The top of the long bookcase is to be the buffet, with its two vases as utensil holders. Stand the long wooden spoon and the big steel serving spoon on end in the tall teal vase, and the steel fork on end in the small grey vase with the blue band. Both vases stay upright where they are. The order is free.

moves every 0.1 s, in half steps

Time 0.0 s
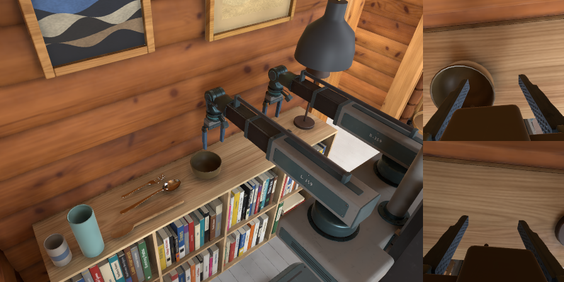C540 R578729563500600499581501559080e594667543 L509729514500600500581500559080e525667493

R502496498 L502496498
E490500
E466499
E433498
E402497
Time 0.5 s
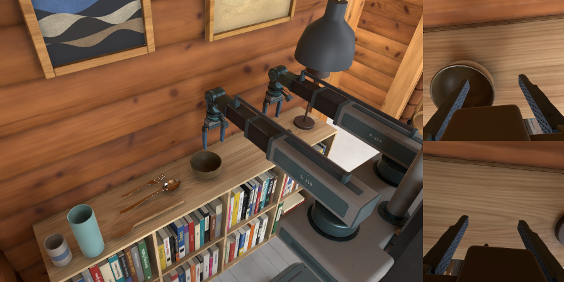C540 R578729563500600499581501559080e594667543 L509729514500600500581500559080e525667493

E383497
E381496
E396497
E427498
hold
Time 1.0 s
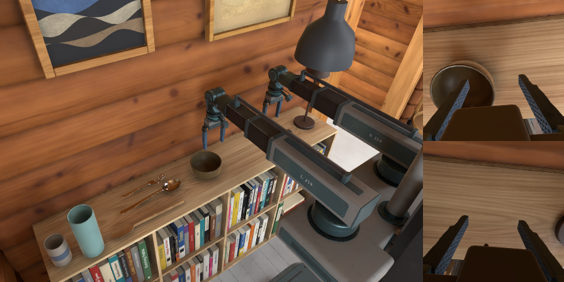C540 R578729563500600499581501559080e594667543 L509729514500600500581500559080e525667493

hold
hold
hold
hold
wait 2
R518496475 L481496476496514507460
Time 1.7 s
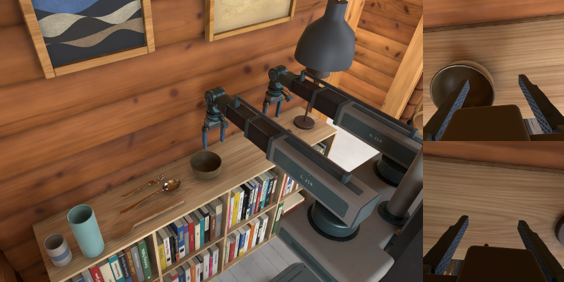C540 R578729563500600499581501559080e594667543 L509729514500600500581500559080e525667493

R540496449 L458496452489528514460
R569496430501504501500 L436492428482542519460
R592496427500508500500 L421486414475552523461
R609496441500514500500 L416482412471556522500
R621498460500518500500 L412476416467556521500
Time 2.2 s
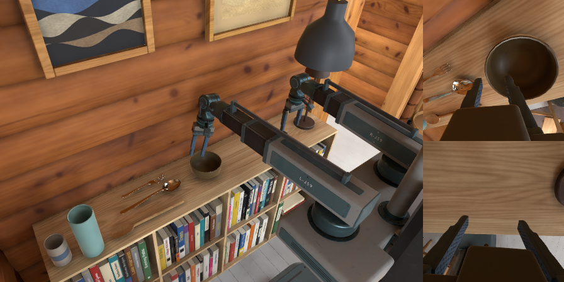C540 R602729546499600500585501552080e613667526 L489727492478596483596525513036e521667484

R625498478501522499500 L409470425464556521500
R626498490501526499500 L408466432461554518500
R627498494499530499500 L407462442456552514500
R629498498499532499500 L404456450455550512500
R627498500501532499500 L404452461452548513500
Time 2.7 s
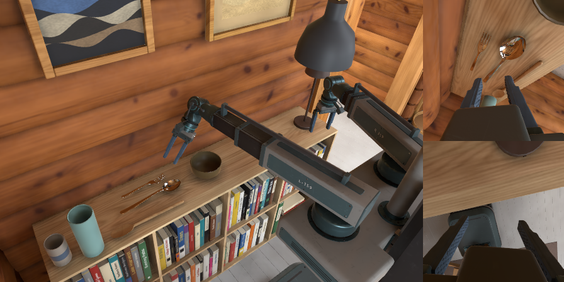C540 R637729545499600500596501527080e642667521 L463718475453581466584529455036e512667479

R627498497501532499500 L403446469449546510500
R630498494500534497500 L402442478446544507500
R624498494500534497500 L408442484446540507500
R597498493500528497500 L429450490456530505500
R568498493500520497500 L453462494469520504500
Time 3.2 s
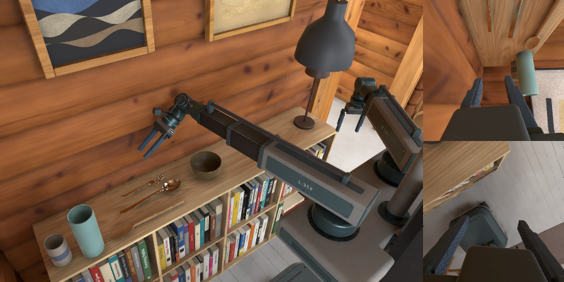C540 R666729544499600500600501501080e667667518 L441705470437562454562505422036e500667482

R534498496 L476478496484510502500
R511498500
R503498500500500500500
hold
hold
hold
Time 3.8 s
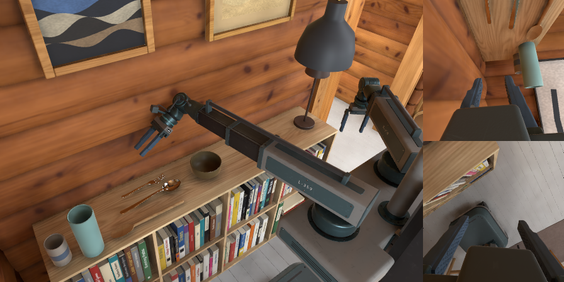C540 R671729544500600500600500496080e670667518 L438703470434558452559500419036e499667483

hold
R500498497
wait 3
R501500499 L501500496
R501510499e499512499 L501508496e501512499
R501522499e499524499 L501520499e501524499
R500534497e499534499 L501534499e500534500
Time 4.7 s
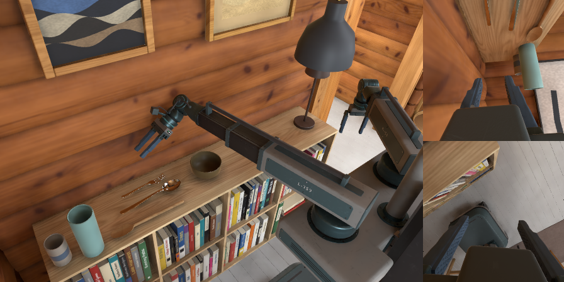C540 R670732544500600500600500496080e670669518 L438706470434558452559500419036e499669483

R500546497e500540497 L501544499e499540499
R501554499e499544499 L501552499e497544497
R501554499e500544500 L501552499e497544497
R501554499e499542499 L500548497e499542499
R501554499e499542499 L500544497e500542500
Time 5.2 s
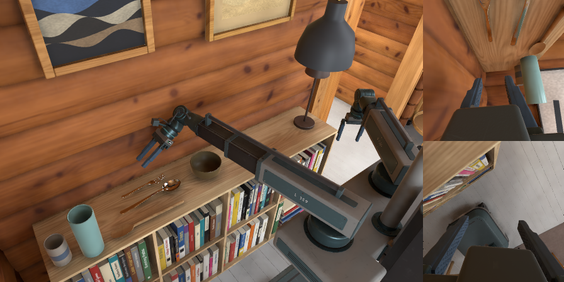C540 R670744544500600500600500496080e670681518 L438719470435560453559500419036e498681483

R501554499e499542499 L501546499e500542500
R501552499e499542499 L501544499e501542499
R501554499e499542499 L501544499e501542499
R501552499e499542499 L501544499e500542500
R500554497e499542499 L501546499e499542499
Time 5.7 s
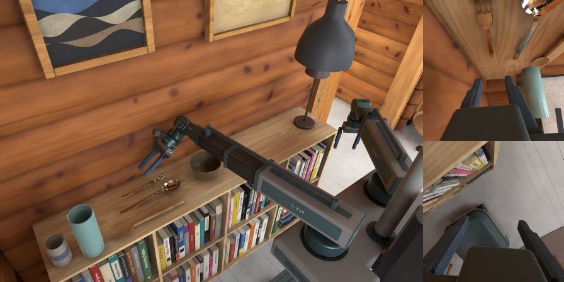C540 R671757544500600500600500496080e670694518 L438731470435559453559500419036e498694483

R500554497e499542499 L501546499e499542499
R501552499e499542499 L500544497e499542499
R501546499e500542500 L500538497e503542500
R501534499e499536499 L501526499e504536501
R500516500e499520499 L501512499e504520501
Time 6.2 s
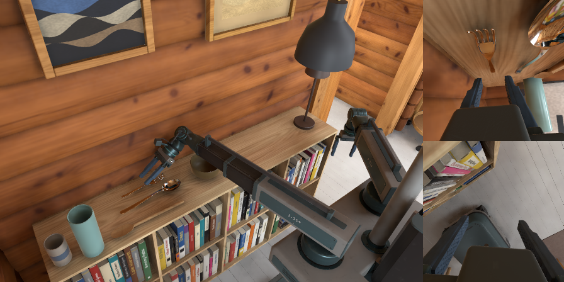C540 R671768544500600500600500496080e670706518 L438742470434558452559500419036e499706483

hold
hold
hold
hold
L500512503506502494500
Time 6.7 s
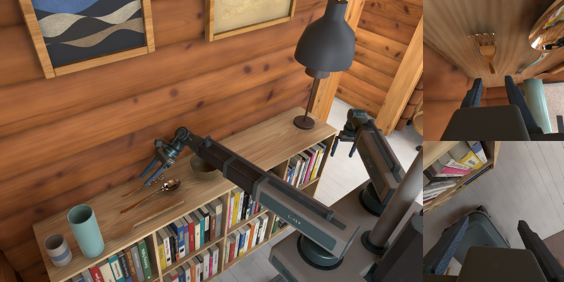C540 R670769544500600500600500496080e670706518 L438743470434559453558500419036e499706483

L500526506510502487500
L500530503510500484500
L500528500510500484500
L501520499508500488500
L501512499506500494500
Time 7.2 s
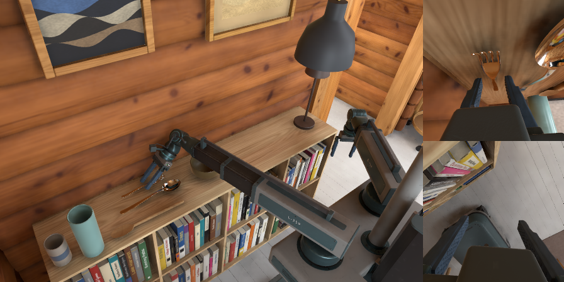C540 R670769544500600500600500496080e670706518 L438750471442570458558500419036e494706481

L501504499503500497500
hold
hold
L501498499500500500464
hold
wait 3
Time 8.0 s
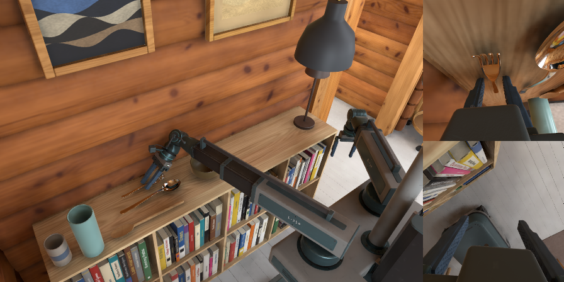C540 R670769544500600500600500496080e670706518 L438751471443571459558500419022e494706480

hold
hold
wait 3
R501496499 L501496499
R501490499e500492497 L501488499e500492500
R501478499e500480497 L500478497e500480500
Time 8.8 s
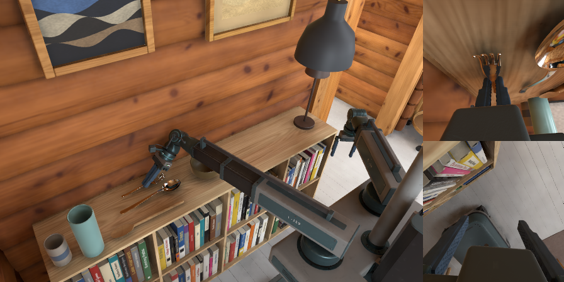C540 R670769544500600500600500496080e670706518 L438751471443571459558500419006e494706480

R500466497e500470497 L500466497e500470500
R500458497e500462497 L501458499e500462500
R501450499e499458499 L501450499e503458503
R501442499e499458499 L501442499e506458503
R501442499e499458499 L500444500e506458503
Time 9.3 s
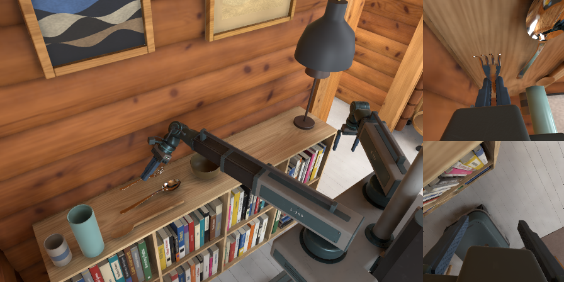C540 R670759544500600500600500496080e670695518 L438741471442570459558500419006e494695481

R501442499e499458499 L501446499e501458501
R501440499e499458499 L501446499e503458500
R501440499e499458499 L501446499e503458500
R501442499e499458499 L501448499e500458500
R501442499e499458499 L501450499e500458500
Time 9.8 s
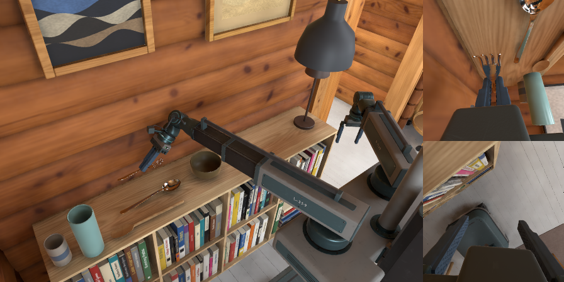C540 R670745544500600500600500496080e670682518 L438726471442570458558500419006e494682481

R501442499e499458499 L500450497e500458500
R500440497e499458499 L500446497e501458501
R500442497e499458499 L501448499e503458500
R501440499e499458499 L501446499e503458500
R501440499e500458500 L501446499e503458500
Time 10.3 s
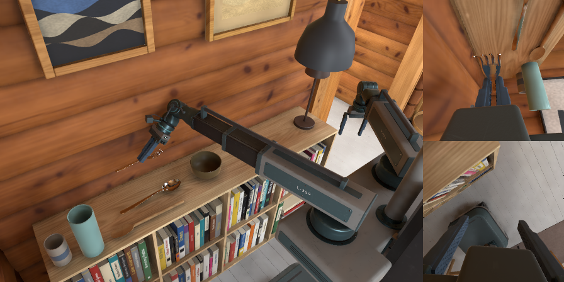C540 R670733544500600500600500496080e670670518 L438714471442570458558500419006e494670481

R501442499e499458499 L501448499e500458500
R501442499e499458499 L501448499e500458500
R501442499e499458499 L500448497e500458500
R501442499e499458499 L501450499e500458500
R501448499e499458499 L501454499e499458499
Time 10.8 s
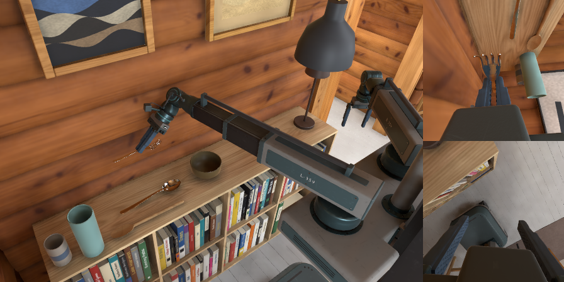C540 R670720544500600500600500496080e670657518 L438701471442570458558500419006e494657481

R501458499e499460499 L501464499e496460496
R500472497e499474499 L500476497e497474497
R500488497 L500488497
hold
hold
